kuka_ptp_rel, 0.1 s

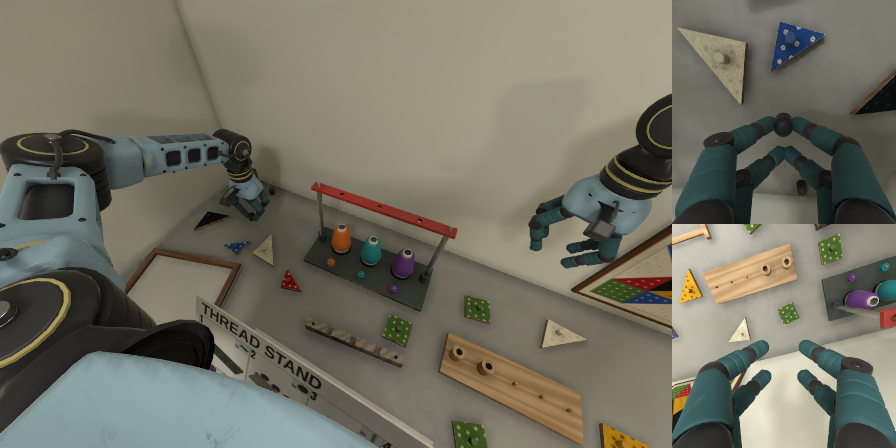R joints 90 38 -77 89 89 -103 -24, 513 -166 275, 0 0 -100, 25 97 0, 30, tips 19 -23 131, 19 23 131, -19 23 131, -19 -22 131. L joints 86 70 -111 75 -85 66 99, 468 496 61, 0 0 -100, -10 100 0, 13, tips 19 14 130, 19 -15 130, -19 -4 130, -19 6 130. Torso joints 736. Base. Head 28 50. Camera 122 38 631, 56 30 -77, 47 -88 0

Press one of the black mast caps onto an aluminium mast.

L: PTP_REL {A1 0.84, A2 0.37, A3 0.33, A4 0.78, A5 -0.33, A6 1.09, A7 0.47}
L: GRIP(0.0)
